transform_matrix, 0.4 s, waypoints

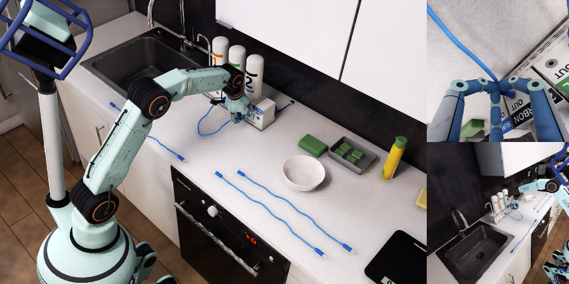R 616 72 964, 29 4 -96, 90 33 29, 0, tips 0 -8 132, 10 4 134, -6 -2 132. Base. Camera -201 -886 2080, 41 58 -71, 81 -58 0
matrix: -0.333 0.897 0.292 0.616 0.941 0.335 0.044 0.072 -0.058 0.289 -0.956 0.964; gripper: 0.000; thumb: 0.000 -0.008 0.132; index: 0.010 0.004 0.134; middle: -0.006 -0.002 0.132
base: 0.000 0.000 0.000

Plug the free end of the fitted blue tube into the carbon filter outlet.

matrix: -0.334 0.902 0.275 0.614 0.941 0.336 0.042 0.071 -0.055 0.273 -0.960 0.964; thumb: 0.000 0.003 0.125; index: -0.008 -0.004 0.121; middle: 0.008 -0.005 0.121
